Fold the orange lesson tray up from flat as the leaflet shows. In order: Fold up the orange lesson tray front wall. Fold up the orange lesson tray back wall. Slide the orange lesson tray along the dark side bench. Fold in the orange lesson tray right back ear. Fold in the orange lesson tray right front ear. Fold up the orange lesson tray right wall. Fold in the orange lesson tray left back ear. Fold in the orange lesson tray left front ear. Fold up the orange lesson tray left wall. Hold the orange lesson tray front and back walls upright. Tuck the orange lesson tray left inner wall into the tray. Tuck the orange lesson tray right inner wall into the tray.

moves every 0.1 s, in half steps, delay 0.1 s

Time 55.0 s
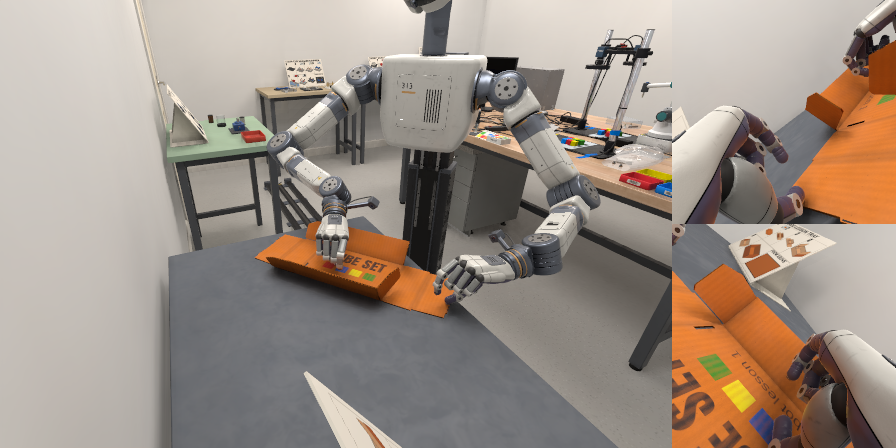C528 R500629429497588452498452412021t512522606i517572607m506543574r490540566l479539560e457589542 L554625400436574482572567519014t517473621i517433618m506455562r490457556l478458551e656603471

Rt508491500 L469506509e495500493
Rt504491500 L481506502e498498494
Rt508491500 L492506497e499500498
Rt504491500
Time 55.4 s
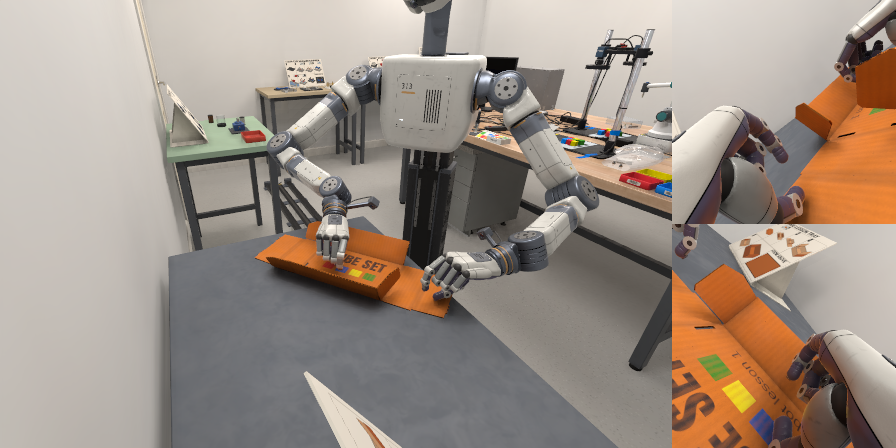C528 R500629429497588452499452412022t512521606i517572607m506543574r490540566l479539560e457589542 L549625403436574482572567519014t517473621i517433618m506455562r490457556l478458551e655603470

Rt508491500
Rt504491500
Rt508491500 L497506493
Rt504491500
Rt508491500 L499506492
Rt504491500
Rt508491500
Rt504491500
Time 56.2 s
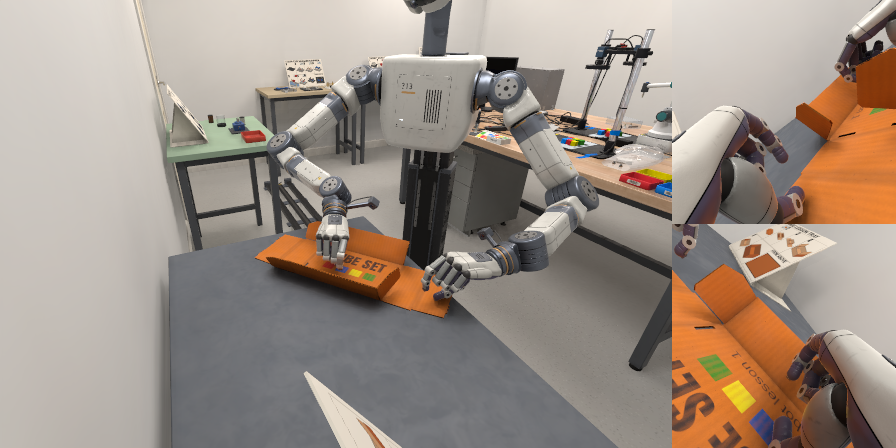C528 R500629429497588452499452412022t512521606i517572607m506543574r490540566l479539560e457589542 L549625403436574482572567519014t517473621i517433618m506455562r490457556l478458551e655603471

Rt508491500
Rt504491500 L505494491
Rt508491500 L519476483
R498550496t504491500 L536470472
Rt508491500 L550476464
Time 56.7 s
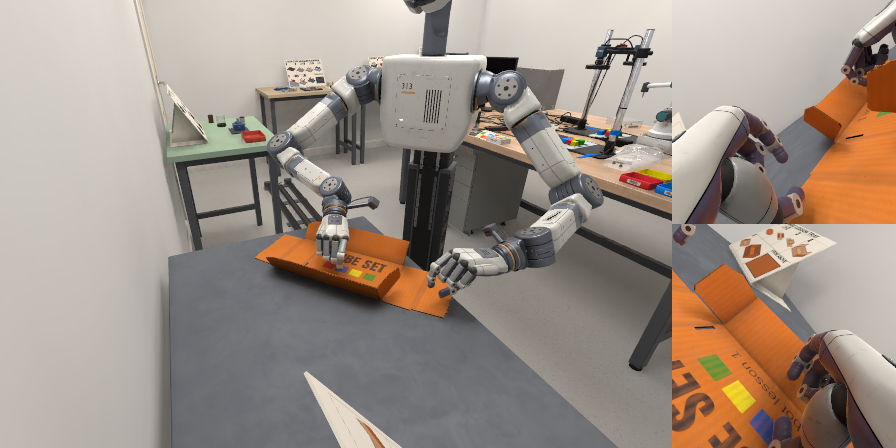C528 R500629429497588452499452412022t512521606i517572607m506543574r490540566l479539560e457589542 L552621402436574482572567519014t517473621i517433618m506455562r490457556l478458551e657601470

Rt504491500 L543488469
Rt508491500 L518500481
Rt504491500 L501506491503502501500
Rt508491500 Le501496497
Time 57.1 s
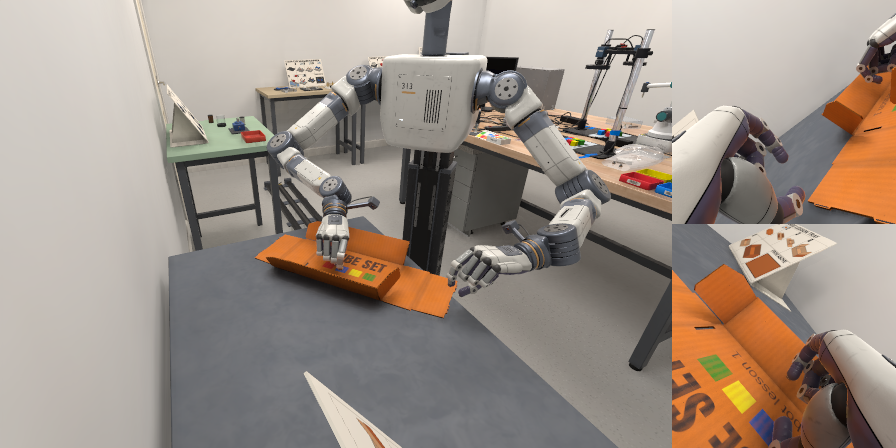C528 R500629429497588452499452412022t512521606i517572607m506543574r490540566l479539560e457589542 L560618398436574482572567519014t517473621i517433618m506455562r490457556l478458551e660599470

Rt504492500
Rt508491500
Rt504492500
Rt508491500 L488518497
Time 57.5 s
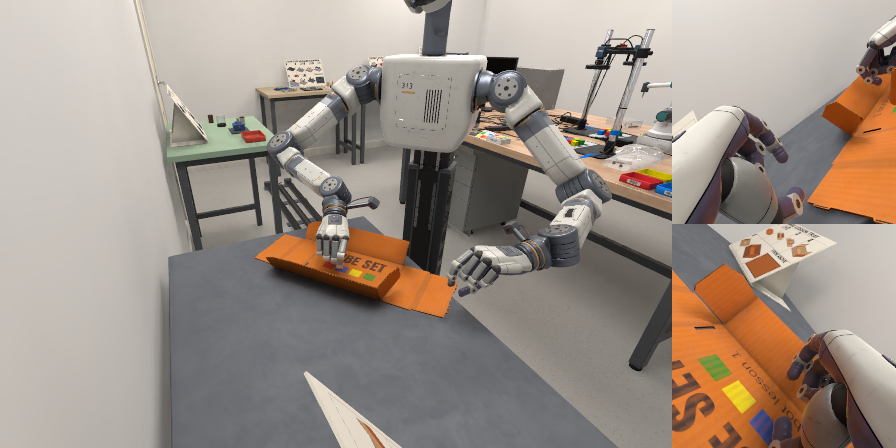C528 R500629429497588452499452412022t512521606i517572607m506543574r490540566l479539560e457589542 L560618398435574483572567519014t517473621i517433618m506455562r490457556l478458551e660598469

Rt504492500 L475534502
Rt508491500 L472542505501500497500
Rt504492500 L479540502
Rt508491500 L481528502
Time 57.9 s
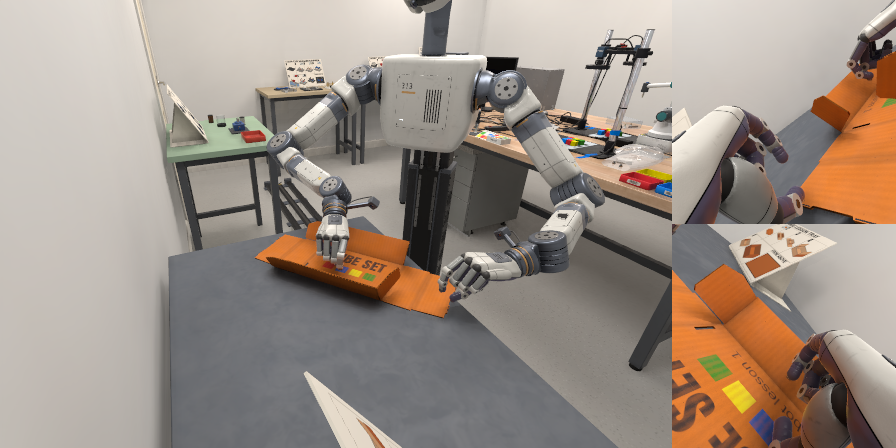C528 R500629429497588452499452412022t512521606i517572607m506543574r490540566l479539560e457589542 L556624399436575483572567519014t517473621i517433618m506455562r490457556l478458551e657601470

Rt504492500 L475514506
Rt508491500 L467506510
Rt504492500 L465506510
Rt508491500 L474506505
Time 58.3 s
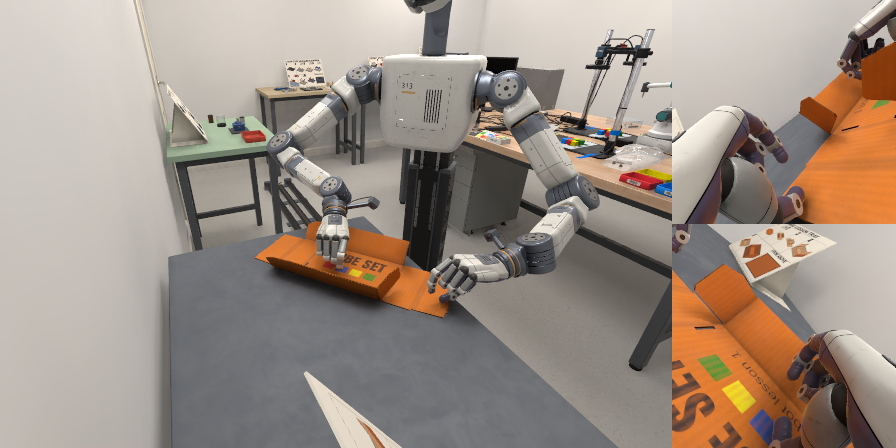C528 R500629429497588452499452412022t512521606i517572607m506543574r490540566l479539560e457589542 L551626402436575483572567519014t517473621i517433618m506455562r490457556l478458551e655603471

Rt504492500 L487504499
Rt508491500 L496506495500500500500
Rt504492500
Rt508491500 L497506493
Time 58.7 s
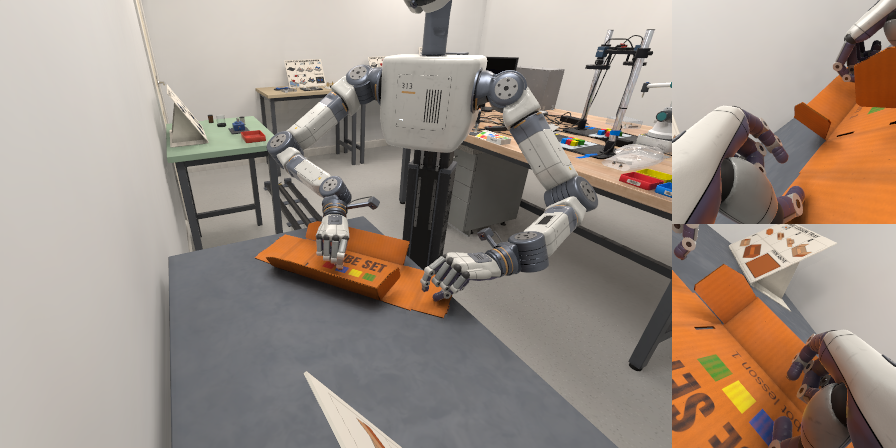C528 R500629429497588452499452412022t512521606i517572607m506543574r490540566l479539560e457589542 L549626403436574483572567519014t517473621i517433618m506455562r490457556l478458551e654603471

Rt504492500
Rt508491500 L502492490
Rt504492500 L515472485
Rt508491500 L534466473e530472489
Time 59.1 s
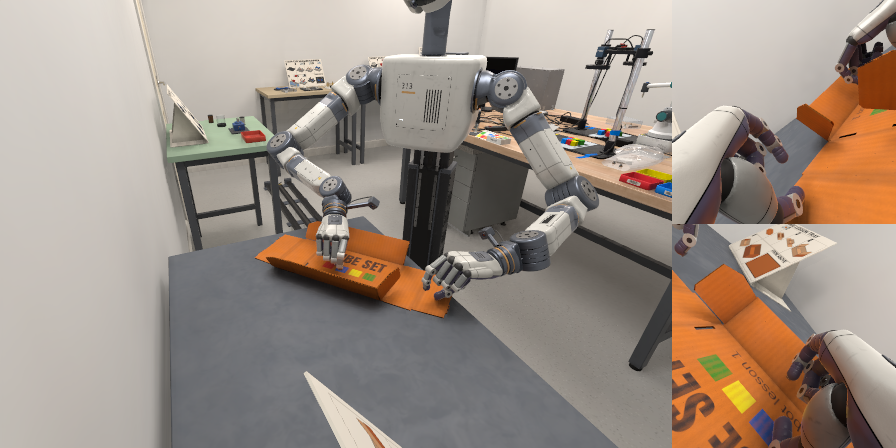C528 R500629429497588452499452412022t512521606i517572607m506543574r490540566l479539560e457589542 L550623403436574483572567519014t517473621i517433618m506455562r490457556l478458551e655603471

Rt504492500 L553476462
Rt508491500 L547488467
Rt504492500 L521500482
Rt508491500
